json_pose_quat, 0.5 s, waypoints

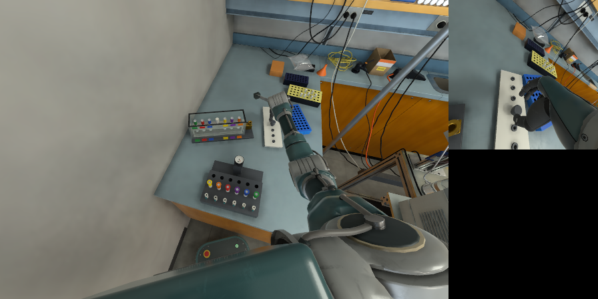R 667 -412 84, 3 -1 -100, 71 -70 4, 41, tips 15 19 124, 24 75 125, 6 75 125, -10 41 66, -22 39 60. Base. Head -13 58. Camera 122 -20 737, 51 -11 -85, -22 -98 0
{"arm": {"position": [0.667, -0.412, 0.084], "rotation": [0.013, 0.922, 0.388, 0.013], "gripper": 0.041, "thumb": [0.015, 0.019, 0.124], "index": [0.024, 0.075, 0.125], "middle": [0.006, 0.075, 0.125], "ring": [-0.010, 0.041, 0.066], "little": [-0.022, 0.039, 0.060]}, "base": [0.000, 0.000, 0.000], "head": [-0.221, 1.012]}

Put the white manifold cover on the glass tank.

{"arm": {"position": [0.657, -0.421, 0.039], "rotation": [0.016, 0.932, 0.361, 0.009], "ring": [-0.010, 0.041, 0.065], "little": [-0.021, 0.038, 0.059]}, "head": [-0.222, 1.012]}
